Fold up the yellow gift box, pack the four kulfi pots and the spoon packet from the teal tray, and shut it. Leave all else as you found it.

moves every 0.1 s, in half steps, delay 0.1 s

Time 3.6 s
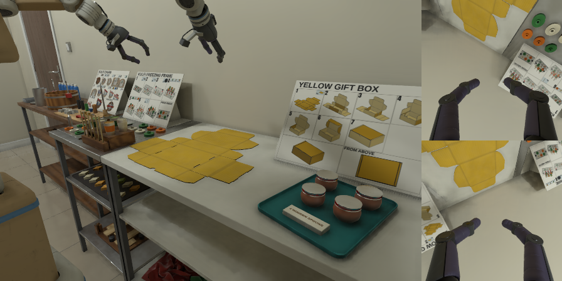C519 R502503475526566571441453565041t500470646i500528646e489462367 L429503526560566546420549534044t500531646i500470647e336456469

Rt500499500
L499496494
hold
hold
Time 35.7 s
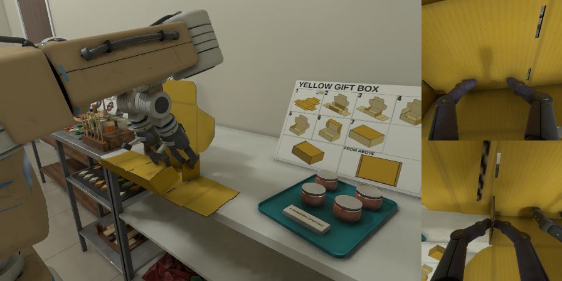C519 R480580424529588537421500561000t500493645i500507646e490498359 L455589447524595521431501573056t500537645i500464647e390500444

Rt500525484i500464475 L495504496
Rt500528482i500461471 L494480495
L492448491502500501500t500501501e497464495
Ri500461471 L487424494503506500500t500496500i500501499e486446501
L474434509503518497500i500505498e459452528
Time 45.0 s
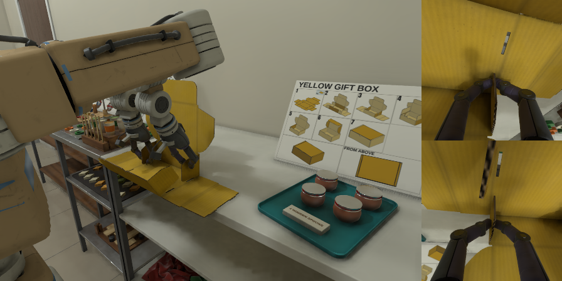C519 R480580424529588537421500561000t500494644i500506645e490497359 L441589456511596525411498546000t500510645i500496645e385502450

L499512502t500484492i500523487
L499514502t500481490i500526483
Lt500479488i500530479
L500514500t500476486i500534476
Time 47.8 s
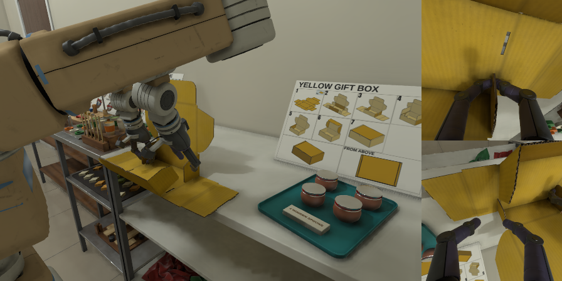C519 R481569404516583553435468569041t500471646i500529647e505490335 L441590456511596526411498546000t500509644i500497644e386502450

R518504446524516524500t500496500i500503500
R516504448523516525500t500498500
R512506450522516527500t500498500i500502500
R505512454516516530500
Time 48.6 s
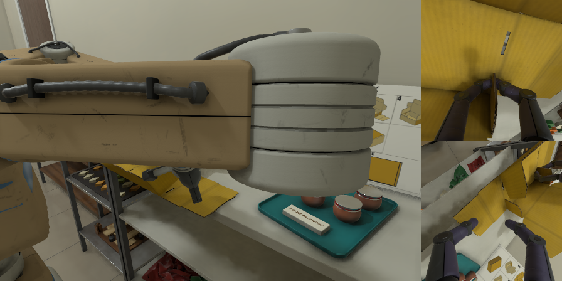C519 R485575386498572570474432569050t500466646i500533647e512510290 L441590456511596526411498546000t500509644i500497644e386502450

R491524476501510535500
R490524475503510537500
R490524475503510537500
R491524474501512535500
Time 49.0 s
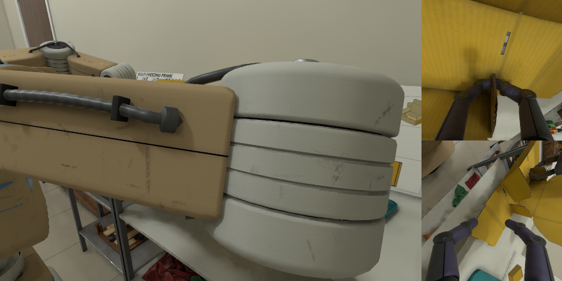C519 R483580381485569571497428569050t500466646i500533647e509514281 L441590456511596526411498546000t500509644i500497644e386502450

R491526474501512535500
R490526475501510535500
R490526475503510537500
R491524474503510537500
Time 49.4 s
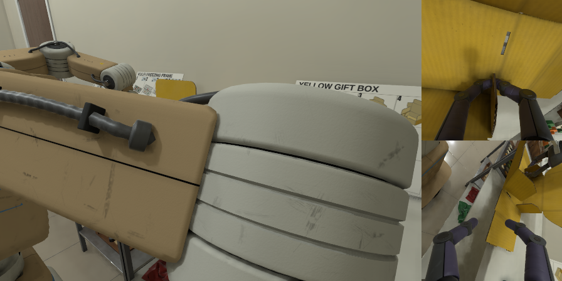C519 R481585376474563573521430568050t500466646i500533647e506516275 L441590456511596526411498546000t500509644i500497644e386502450

R491524474500512537500
R491526474500512537500
R490530475501510535500
R492540482499508534500
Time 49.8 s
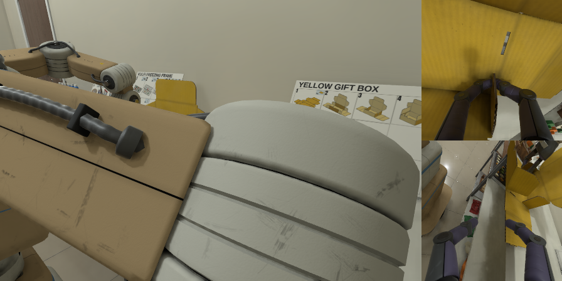C519 R479591370464555576545439565050t500466646i500533647e504518271 L441590456511596526411498546000t500509644i500497644e386502450

R497550492496506531500e515522534
R500558500495506527500
R508552512494504522500
R521532534495502514500
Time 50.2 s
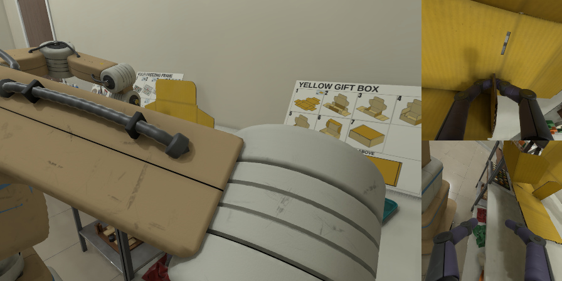C519 R479602369456548576560452564050t500466646i500533647e506522277 L441590456511596526411498546000t500509644i500497644e386502450

R535498551t500499500i500501500
R523460544
R505426528t500496500i500504500
R493410518t500497500i500504500
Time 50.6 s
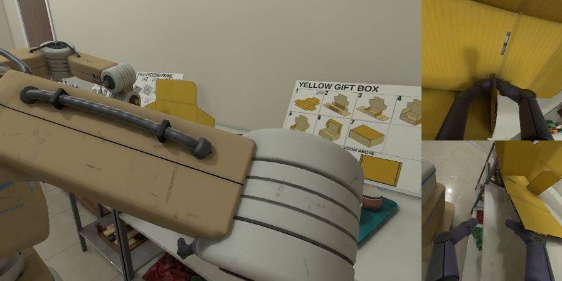C519 R484599377455547576562456565051t500466646i500533647e508525284 L441590456511596526411498546000t500509644i500497644e386502450

R487410518500498497500t500495500i500507500
R479412527498496493500t500495500i500509500
R470420535498496490500t500495500i500509499e506466505
R459426544498494487500t500492500i500514499e512474526
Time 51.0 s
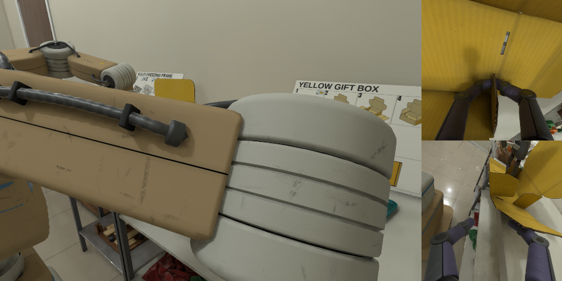C519 R481582382456549575560454565064t500460646i500540647e508518280 L441590456511596526411498546000t500509644i500497644e386502450

R454434553496492486500t500494500e517478544
R453450560498492485500t500495500i500512499e520482562
R455464561499490483500e521478574
R463482542499490480500e514482560
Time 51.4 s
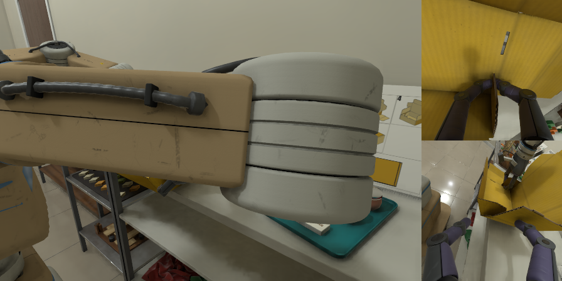C519 R472570393457555572552449569083t500453646i500552646e511513288 L441590456511596526411498546000t500509644i500497644e386502450

R473494519501490477500i500502500
R478500507501488477500i500499501
R479504503501488477500i500497501
R479504503500488476500i500495501
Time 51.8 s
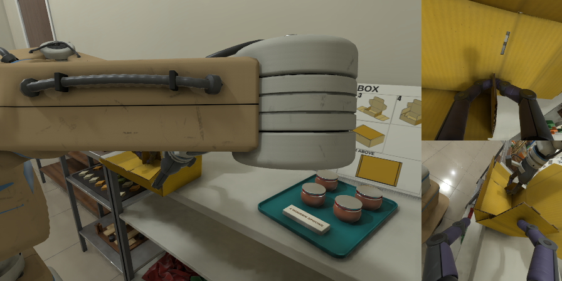C519 R467569397461561569537442573086t500452646i500555646e513510298 L441590456511596526411498546000t500509643i500496644e386502450

R480504501500488476500i500495501
R482504503501488477500i500495501
R479506503501490480500i500495501
R476506509502498489500i500495500
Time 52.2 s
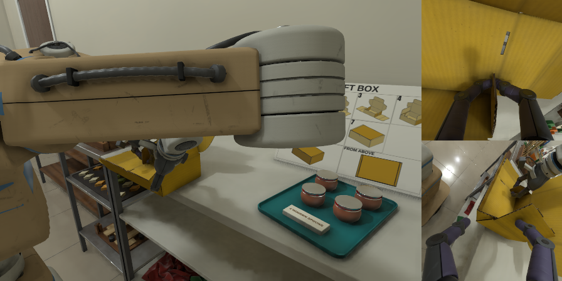C519 R464571398466566567521436574083t500452646i500551647e513508303 L441590456511596526411498546000t500509643i500496644e386502450

R477508512503506500500i500495500
R477508512505510507500i500495500
R480508511506512511500i500495500
R484506512505514512500
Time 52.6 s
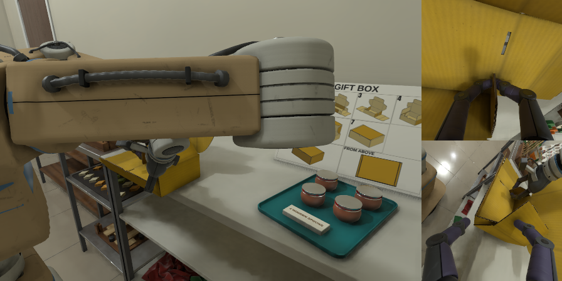C519 R460572400469564570525434571081t500452646i500549646e513510307 L441590456511596526411498546000t500509643i500496644e386502450

R487506512504514514500i500496501
R489504512504514514500
R491502513504514514500
R494502516502514513500
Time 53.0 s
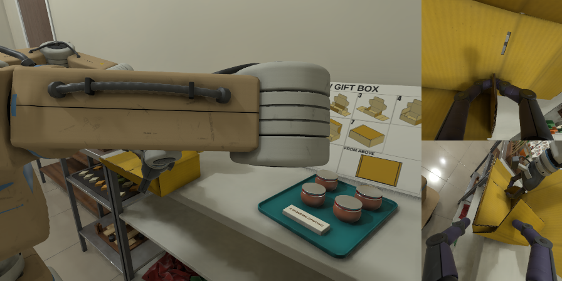C519 R458573402471559576538435565077t500452646i500546647e513515308 L441590456511596526411498546000t500509643i500496644e386502450

R497502519499514513500
R507500525492506512500i500500501
R518500531486498509500i500501500
R521500534482494508500
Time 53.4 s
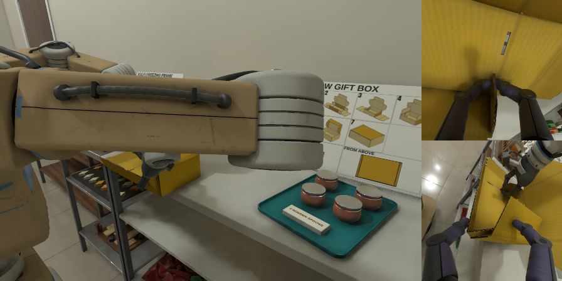C519 R459573407471558576547440564079t500451646i500547647e513517310 L441590456511596526411498546000t500509643i500496644e386503450

R519500527481494507500e498466536
R514500523481494507500
R510502519483492507500
R504504514486492504500
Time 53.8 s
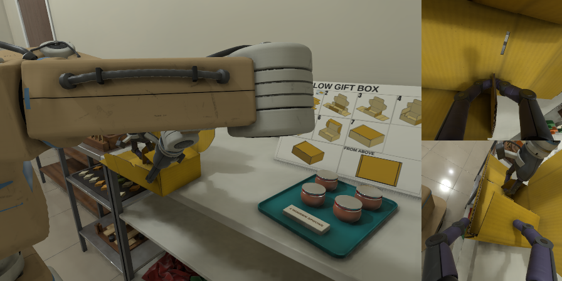C519 R462574412464565567547450573081t500450646i500548647e513511317 L441590456511596526411498546000t500509643i500496644e386502450

R501502508487494502500t500502500
hold
R500500503496498502500t500503500
R500500503
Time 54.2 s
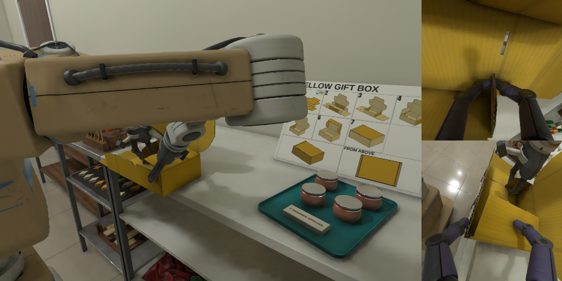C519 R462574413460568561545456578081t500450646i500548647e512509321 L441590456511596526411498546000t500509643i500496644e386502450

hold
Rt500503500
hold
R499500504494498500500t500503500i500499500
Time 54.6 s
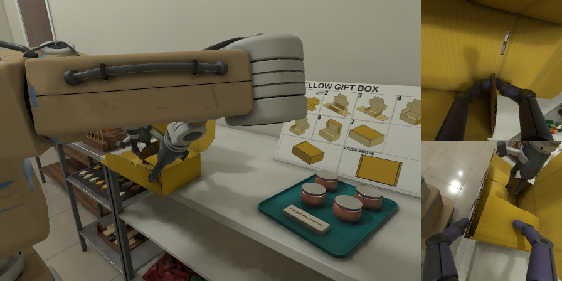C519 R463574413460568561544456578080t500451646i500548647e512509321 L441590456511596526411498546000t500509643i500496644e386502450

R498502506490494502500i500500501
R496502507487492502500t500503500i500500501
R498502506489492501500i500499500
R497500503491490498500
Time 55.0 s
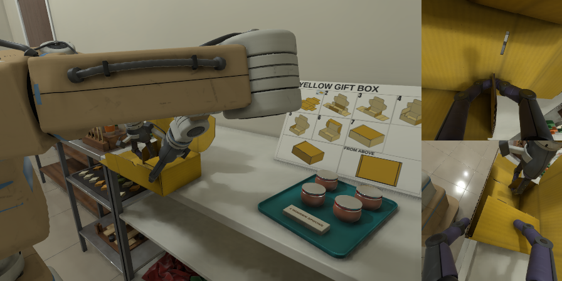C519 R462575413457572555541462583081t500451646i500549647e511507324 L441590456511596526411498546000t500509643i500496644e386502450

R498500499494488492500t500504500i500496500
R500500494495484485500t500507500i500490500
R498502490496482480500t500509500i500486500
R498502490497480479500t500506500i500489500
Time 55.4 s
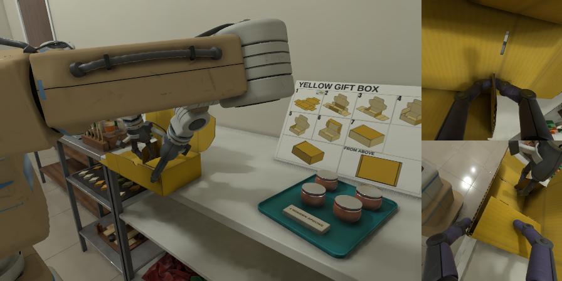C519 R462575413457577548530462588074t500455646i500546647e510504328 L441590456511596526411498546000t500509643i500496644e386502450

R496502489497480479500t500506500i500491500
R496500489496480480500t500505500
R496500489496480480500i500495500
R499500492497480482500t500503500e487474521
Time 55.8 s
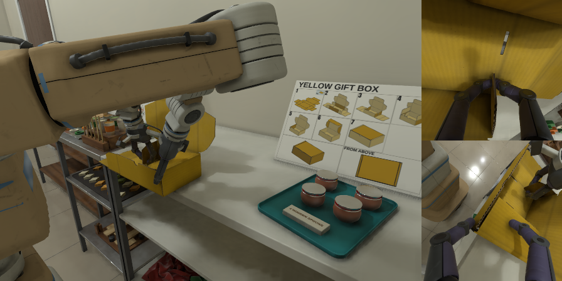C519 R462576410462583541512461591062t500461646i500540647e508500332 L441590456511596526411498546000t500509643i500496644e386502450

R502500494500478482500
R516502509505474488500i500497500
R531504522510468495500t500501500
R530502526510466495500t500499500i500499500
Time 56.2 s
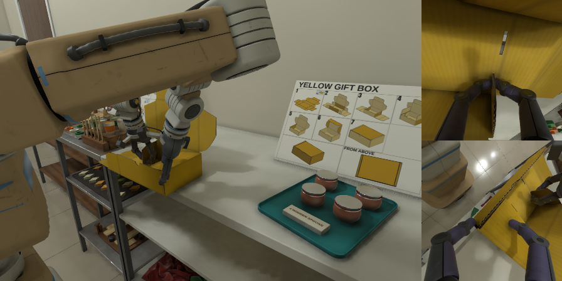C519 R464577410465586536492459591061t500462646i500539647e506496335 L441590456511596526411498546000t500509643i500496644e386502450

R521500521511468491500
R511498518510468485500
R508498518510468482500t500506500i500492499
R508498518510466482500t500520497i500473494
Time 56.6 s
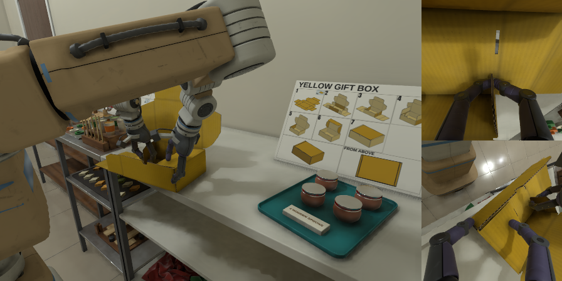C519 R469577414462587533468454583063t500459646i500539647e505496338 L441590456511596526411498545000t500509643i500496644e386502450

R510498516510466485500t500532491i500457485
R508496518510466485500t500534489i500460484e482488527
R507496517509466484500t500515494i500481492e480480525
R505496515506472481500t500505499i500494499
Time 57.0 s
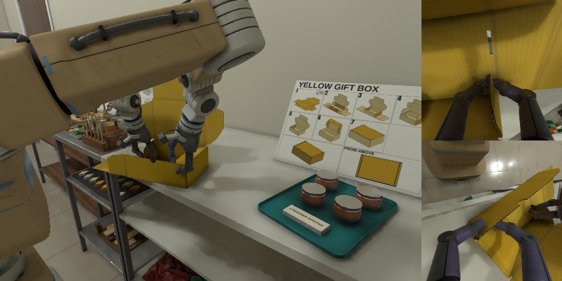C519 R471577417465589530444454569015t500480642i500511640e502493342 L441590457511596526411498545000t500509643i500496644e386502450

R502500513500478482500t500501500i500501501
R499504510493484481500t500498501i500507503
R498508506487492478500t500494501i500512504
R497510503483498477500t500490502i500517505
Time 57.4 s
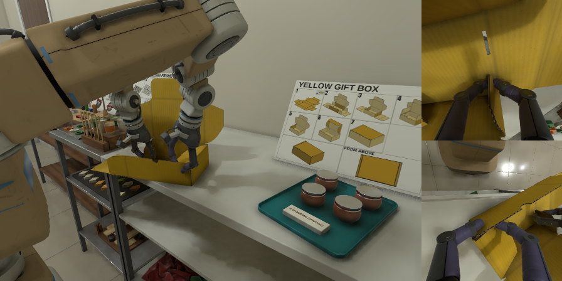C519 R473578418473593523430464562021t500477643i500514641e497489348 L441590457511596526411498545000t500509643i500496644e386502450

R499512502480500477500t500490502i500514504
R500514497480500477500
R500516497483500480500
R501516496491500486500
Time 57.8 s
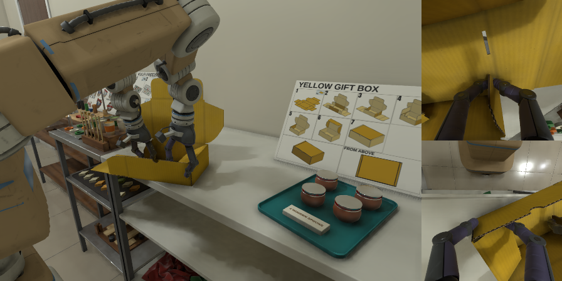C519 R473581418487599510426484565047t500467645i500530645e487487358 L441590457511596526411498545000t500509643i500496644e386502450

R501518496495500493500
R501526496
R500530497498500499500
R500520497
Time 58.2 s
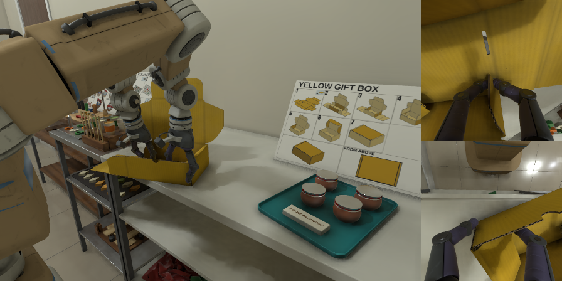C519 R474586418491599506425489566048t500467645i500531646e484489362 L441590457511596526411498545000t500509643i500496644e386502450

Rt500506500i500493500
hold
Ri500493499
Rt500505500i500492499
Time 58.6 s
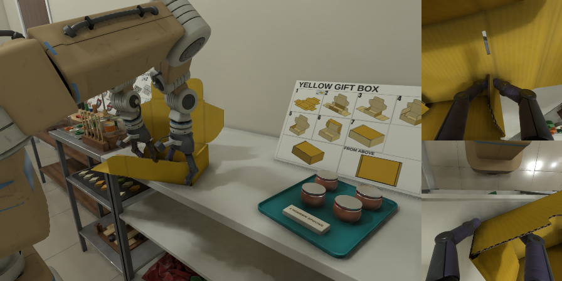C519 R474587418492599506425490566040t500472645i500529646e484491362 L441590457511596526411498545000t500509643i500496644e385502450

Ri500492499
Rt500504500i500492499
Rt500504499i500492498
Ri500492498
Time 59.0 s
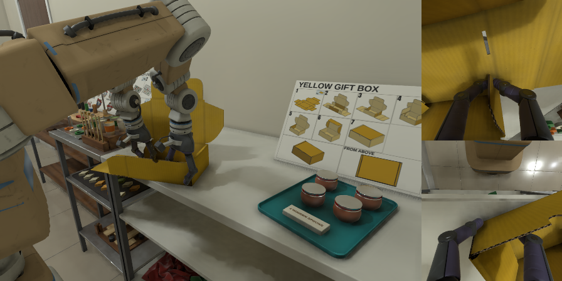C519 R474587418492599506425490566032t500477645i500525646e484491362 L441590457511596526411498545000t500509643i500496644e385502450

Rt500503500i500492499
Rt500502500
Rt500502500i500493499
Rt500503499i500492498
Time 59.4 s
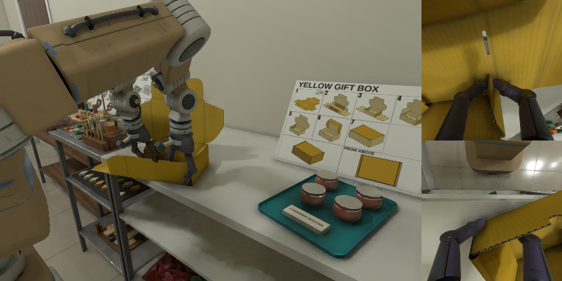C519 R474587418492599506425490566027t500479645i500523646e484491363 L441590457511596526411498545000t500509643i500496644e385502450

hold
Ri500492498
hold
Rt500502500
hold
hold
Rt500503499i500492498
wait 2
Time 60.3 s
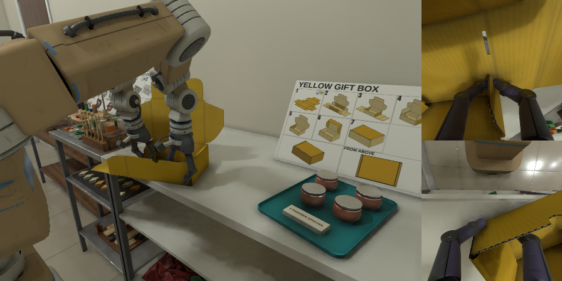C519 R474587418492599506425490566024t500481645i500522646e484491362 L441590457511596526411498545000t500509643i500496644e385502450

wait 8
Rt500499500i500495499
Rt500492501i500503500
Rt500487501i500510500
Rt500487501i500511500
Rt500493501i500510501
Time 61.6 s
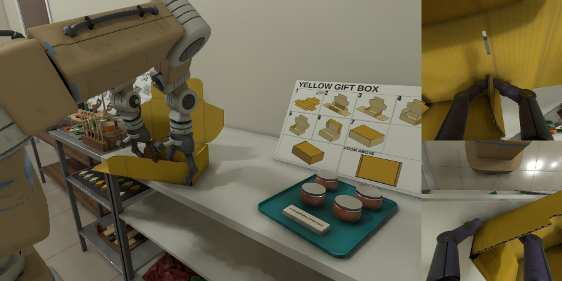C519 R474587417492599506425490566040t500471646i500528646e484491362 L441590457511596526411498545000t500509643i500496644e386502450

Ri500507500
Ri500504500
Rt500496500i500506500
R507498498
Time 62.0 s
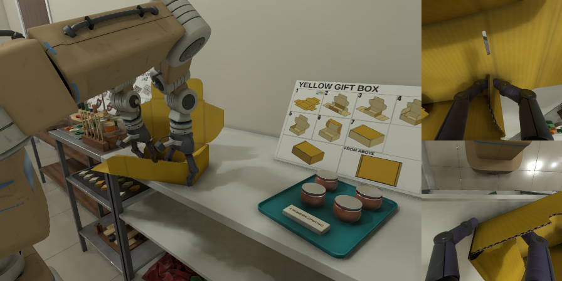C519 R474587418492599506425490566055t500466647i500538646e484491362 L441590457511596526411498545000t500509643i500496644e386502450

R517496496t500495499i500504500
R524494503500496494500
R528494511502490489500t500501500i500502500e491510511
R525494520502488483500t500506500i500491500e484510515
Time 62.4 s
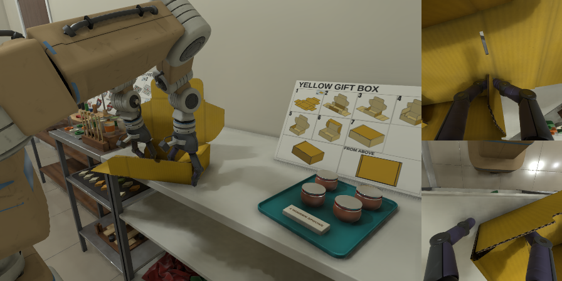C519 R477587418494600506423492564067t500461646i500545646e484491362 L442590456511596526411499545000t500509643i500496644e386502450

R523494523503486481500t500514498i500478498e479508518
R520494526504484483500t500521495i500466493e484512515
R517496526506482487500t500523493i500462489e494520510
R515498526508480491500t500490503i500503502e496516507
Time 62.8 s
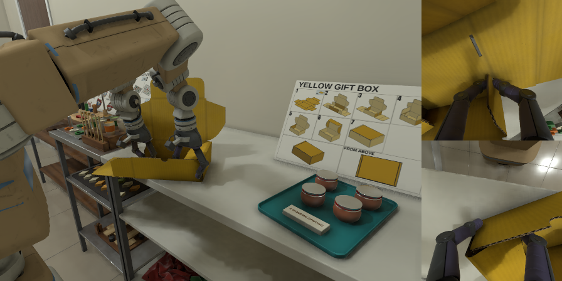C519 R482586423505600509416499554030t500479643i500526644e481492365 L442590456512596525411499545000t500508643i500495644e386502450

R512500526510478495500i500511505
R510500528510478495500t500481504i500516505
R506500529510478495500t500491501i500504501
R505500525508480497500t500496501i500499500
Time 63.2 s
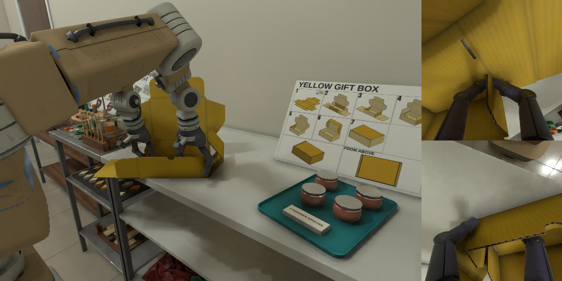C519 R485587429507599515409501541051t500465647i500533647e480494367 L442590456512596526411499545000t500508643i500495644e386502450

R506500521508484497500t500500501i500497499e504516501
R502500513505490497500t500502500
Rt500504500
R496498502502498501500t500505499
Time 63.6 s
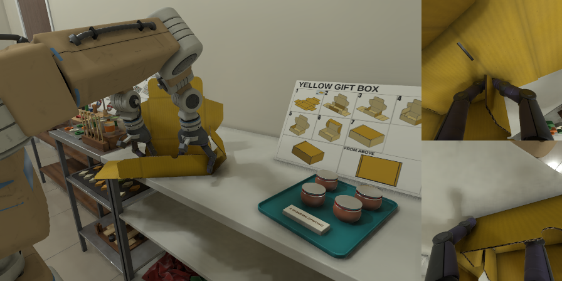C519 R486587433508598520405501532051t500463647i500530647e480496367 L442590456512596526411499545000t500508643i500495644e385502450

R496498502502498501500i500498500
Rt500506499
R496498502t500506499
hold
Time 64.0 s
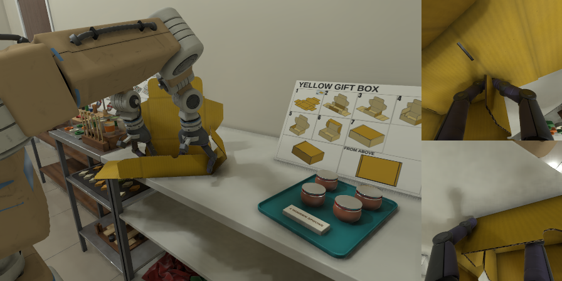C519 R486587433508598520405501532047t500464647i500528647e480496367 L442590456512596526410499545000t500508643i500495644e385502450

hold
Rt500506500
Rt500503499i500497499
Rt500510498i500486497
Rt500519495i500476492
Rt500524493i500473489
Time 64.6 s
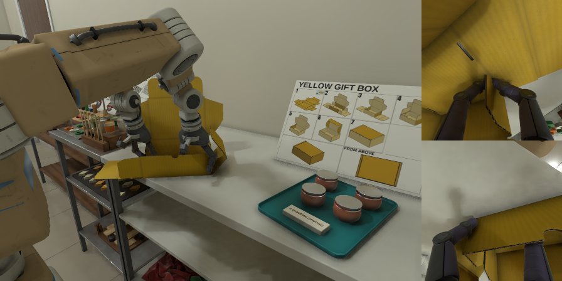C519 R487587433508598520405501532042t500465646i500524646e480496367 L442590456512596526410499545000t500508643i500495644e385502450

Rt500502500i500510503
R494498500t500500501i500509504
Rt500504500i500501502
R497498500t500511498i500487496
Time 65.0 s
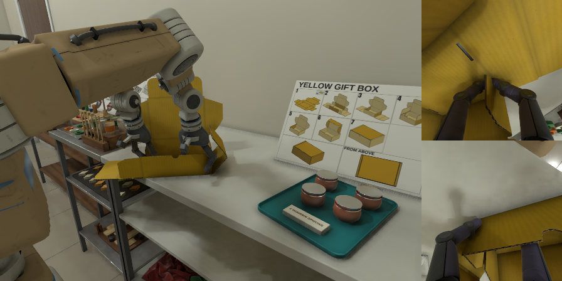C519 R486587433508598520405501532031t500472645i500519645e480496367 L442590456512596526410499545000t500509643i500495644e385502450

Rt500518494i500476490
Ri500481492
Rt500513496i500489495
Rt500511497i500490496
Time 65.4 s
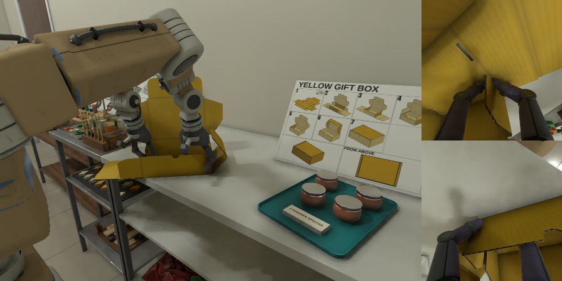C519 R487587433508598520405501532020t500476645i500513644e480497367 L442590456512596526410499545000t500509643i500495644e385502450

R494498500t500516495i500482492
R496498499t500518494i500478490
Rt500528488i500466480
R496498499
Rt500526489i500469482
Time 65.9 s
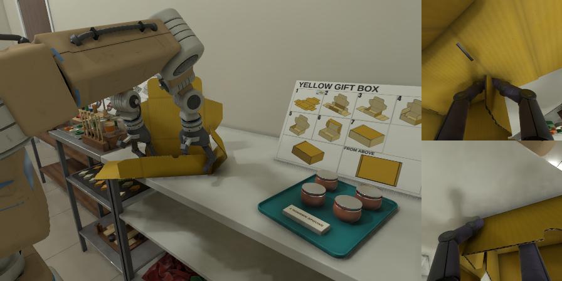C519 R487587433508598521405501533017t500477645i500511644e481497367 L442590456512596526410499545000t500508643i500495644e385502450

Rt500527488i500467480
Rt500529486i500465477
Ri500464476
Rt500529486
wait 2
R494496495500498500500t500527488i500466479 Lt500476487i500536475
R492496488500500500500t500524490i500470483 L494512495t500479489i500532479
R486498480500506500500t500522491i500473485 Lt500481491i500529482
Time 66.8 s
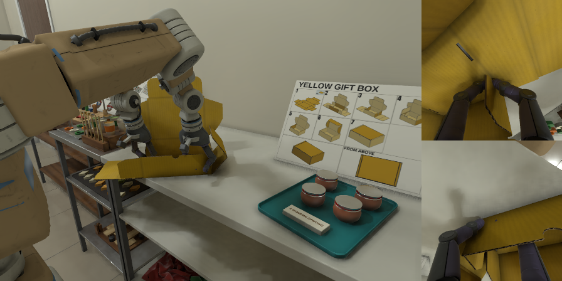C519 R487587433508598521406500534015t500478644i500510644e481497366 L442590456512596526410499545000t500509643i500495644e385502450

R481498473498510499500t500520493i500475487 L494512495t500483492i500527484
R475498468498514499500t500519493i500477488 Li500525485
R473498464498516499500i500478489 L495512496t500484493i500524486
R472498465499516502500t500518493 Lt500485493i500523487
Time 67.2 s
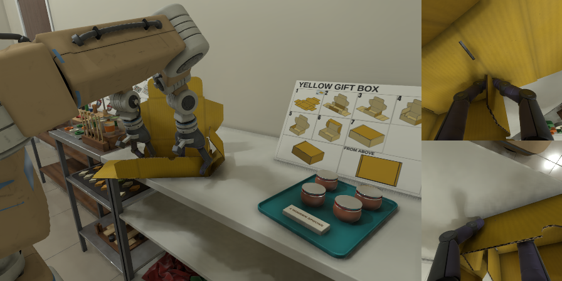C519 R484587428510597520410500543015t500478645i500510644e483495364 L441590456511596526411498545000t500509644i500495644e385502450

R472498465499518502500t500518494i500479490
R471498467497518500500 Lt500485494i500522488
R469498468498518499500i500480490 Lt500486494
R468500470498518499500 L497514497
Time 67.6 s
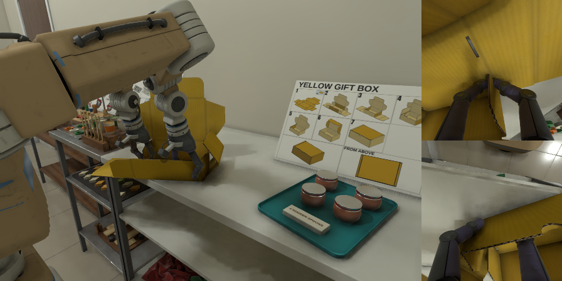C519 R479587422512597519417500556015t500478645i500510644e486494362 L441590456511596526411498545000t500509644i500495644e385502450

R467500468497516500500
R465500470497516500500 L498514496i500521488
R466500473497518500500 L498512496
R464500474497518500500
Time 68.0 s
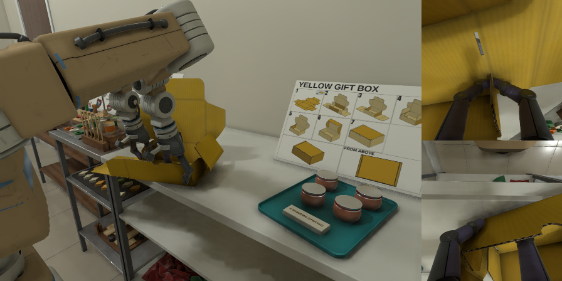C519 R473587416515597517427500568015t500478645i500510644e485494362 L440590456511596526411498546000t500509644i500496644e385502450

R464500474497518500500 L497512497
R463498476497516500500e481496513
R460498476497516500500e481496513 L497512497
R459498477498518499500e473490516
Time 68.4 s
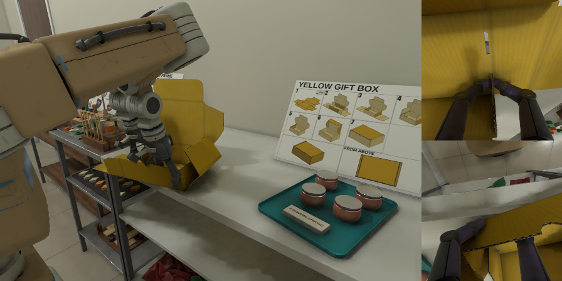C519 R466587412517598514438500578015t500478645i500510644e483494364 L440590455511596526411498546000t500509644i500496644e385502450

R460498481500518500500e470486516 L497514497
R462498483499516502500e474492515
R466498484497514500500e478496513 L498514496
R474500488497510500500e481494510
